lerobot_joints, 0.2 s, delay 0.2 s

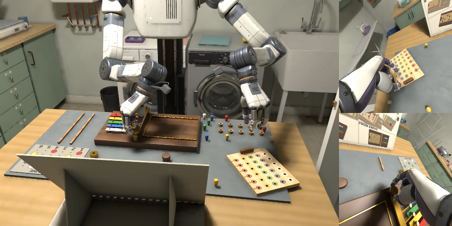R joints 29 1 -45 88 -16 -107 84, 546 -59 933, 0 0 -100, 67 -74 -1, 8, tips 4 31 124, 26 62 126, 7 44 71, -10 41 64, -21 41 57. L joints 24 46 -28 106 22 -81 54, 561 342 988, 0 0 -100, -91 -41 1, 12, tips 11 -26 124, 21 -72 125, 6 -34 78, -12 -67 121, -18 -33 68. Torso joints 840. Base. Camera 1418 181 1490, -87 -11 -48, -12 99 -2
{"right_j1.pos": 29.4, "right_j2.pos": 1.0, "right_j3.pos": -44.8, "right_j4.pos": 87.5, "right_j5.pos": -16.5, "right_j6.pos": -107.0, "right_j7.pos": 83.6, "right_grip.pos": 8, "right_thumb_x.pos": 3.6, "right_thumb_y.pos": 30.5, "right_thumb_z.pos": 124.4, "right_index_x.pos": 25.6, "right_index_y.pos": 62.3, "right_index_z.pos": 125.8, "right_middle_x.pos": 6.9, "right_middle_y.pos": 44.3, "right_middle_z.pos": 70.6, "right_ring_x.pos": -10.0, "right_ring_y.pos": 41.2, "right_ring_z.pos": 63.5, "right_little_x.pos": -20.9, "right_little_y.pos": 40.7, "right_little_z.pos": 56.8, "left_j1.pos": 23.6, "left_j2.pos": 46.1, "left_j3.pos": -27.7, "left_j4.pos": 106.0, "left_j5.pos": 22.2, "left_j6.pos": -81.2, "left_j7.pos": 54.4, "left_grip.pos": 12, "left_thumb_x.pos": 11.1, "left_thumb_y.pos": -26.1, "left_thumb_z.pos": 124.4, "left_index_x.pos": 21.1, "left_index_y.pos": -72.2, "left_index_z.pos": 125.2, "left_middle_x.pos": 5.8, "left_middle_y.pos": -33.5, "left_middle_z.pos": 78.0, "left_ring_x.pos": -12.4, "left_ring_y.pos": -66.5, "left_ring_z.pos": 121.2, "left_little_x.pos": -17.7, "left_little_y.pos": -32.7, "left_little_z.pos": 67.8, "t1.pos": 839.6, "forward.pos": 0.0, "left.pos": 0.0, "turn_left.pos": 0.0}

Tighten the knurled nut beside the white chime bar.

{"right_j1.pos": 29.4, "right_j2.pos": 1.0, "right_j3.pos": -44.9, "right_j4.pos": 87.5, "right_j5.pos": -16.5, "right_j6.pos": -107.1, "right_j7.pos": 83.6, "right_grip.pos": 0, "right_thumb_x.pos": 11.3, "right_thumb_y.pos": 31.8, "right_thumb_z.pos": 123.3, "right_index_x.pos": 20.7, "right_index_y.pos": 61.2, "right_index_z.pos": 124.2, "right_middle_x.pos": 6.9, "right_middle_y.pos": 44.3, "right_middle_z.pos": 70.6, "right_ring_x.pos": -10.0, "right_ring_y.pos": 41.3, "right_ring_z.pos": 63.7, "right_little_x.pos": -20.7, "right_little_y.pos": 40.7, "right_little_z.pos": 56.8, "left_j1.pos": 23.5, "left_j2.pos": 46.1, "left_j3.pos": -27.7, "left_j4.pos": 106.0, "left_j5.pos": 22.2, "left_j6.pos": -81.2, "left_j7.pos": 54.4, "left_grip.pos": 12, "left_thumb_x.pos": 10.9, "left_thumb_y.pos": -26.3, "left_thumb_z.pos": 124.4, "left_index_x.pos": 21.1, "left_index_y.pos": -72.1, "left_index_z.pos": 125.1, "left_middle_x.pos": 5.8, "left_middle_y.pos": -33.5, "left_middle_z.pos": 77.9, "left_ring_x.pos": -12.2, "left_ring_y.pos": -66.2, "left_ring_z.pos": 120.6, "left_little_x.pos": -17.6, "left_little_y.pos": -32.7, "left_little_z.pos": 67.7, "t1.pos": 839.6, "forward.pos": 0.0, "left.pos": 0.0, "turn_left.pos": 0.0}
